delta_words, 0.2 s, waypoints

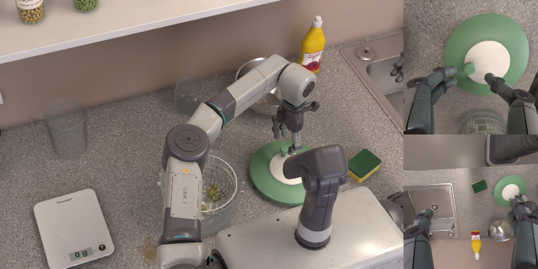R 579 1120 1190, 0 100 0, -93 0 -36, 126, tips 0 -75 146, 12 74 147, -12 74 147. L 284 1426 1201, 0 100 0, 37 0 -93, 47, tips 0 33 146, 12 -32 147, -12 -32 147. Camera 1531, 3 76 65, 100 -3 0

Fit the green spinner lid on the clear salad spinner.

R right 0 tipaway 0i500500500m500500500 L down 19 close 9t500495500i500505500m500505500
